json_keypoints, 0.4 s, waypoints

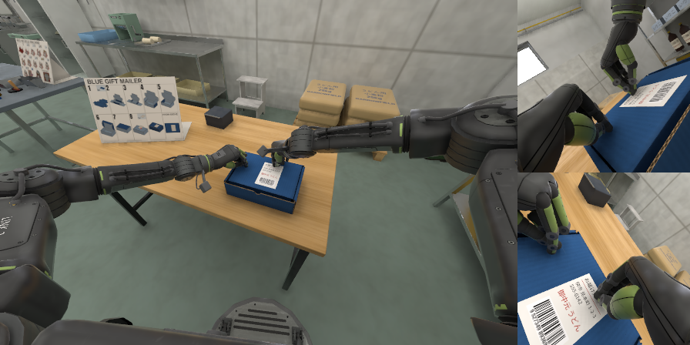R 579 -11 93, 9 4 -100, 94 34 10, 0, tips 14 49 121, 21 51 125, 4 50 125, -13 51 122, -28 53 109. L 574 105 88, 41 -54 -74, -46 58 -67, 0, tips 8 -52 121, 18 -43 122, 6 -44 68, -10 -41 63, -22 -40 57. Base. Head 6 46. Camera 102 9 540, 69 7 -72, 10 -100 0
{"right": {"points": [568.6, -15.9, 212.3, 569.7, -14.3, 91.9, 588.4, -7.5, 93.8], "thumb": [13.6, 49.3, 121.4], "index": [21.4, 51.3, 125.4], "middle": [4.3, 50.2, 124.5], "ring": [-12.7, 51.4, 122.1], "little": [-27.6, 52.8, 109.3]}, "left": {"points": [525.2, 169.6, 176.4, 569.7, 111.1, 81.0, 578.9, 99.5, 94.5], "thumb": [7.8, -51.7, 120.6], "index": [18.1, -43.5, 121.9], "middle": [6.0, -44.1, 68.4], "ring": [-10.0, -40.8, 62.7], "little": [-21.5, -39.8, 56.6]}, "base": [0.0, 0.0, 0.000], "head": [0.099, 0.801]}

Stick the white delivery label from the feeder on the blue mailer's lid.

{"right": {"points": [526.2, -13.1, 210.7, 527.1, -11.7, 90.3, 546.2, -4.8, 92.2], "thumb": [21.0, 81.6, 99.7], "index": [18.4, 28.0, 112.7], "middle": [5.0, 39.6, 118.7], "ring": [-12.7, 51.3, 122.1], "little": [-27.7, 53.5, 109.2]}, "left": {"points": [525.8, 168.8, 173.2, 570.2, 110.6, 77.5, 579.4, 99.0, 90.9], "thumb": [15.3, -50.6, 121.9], "index": [17.4, -45.8, 122.8], "middle": [6.1, -43.5, 69.6], "ring": [-10.1, -41.0, 62.6], "little": [-21.3, -39.6, 56.2]}, "base": [0.1, 0.1, 0.000], "head": [0.102, 0.801]}
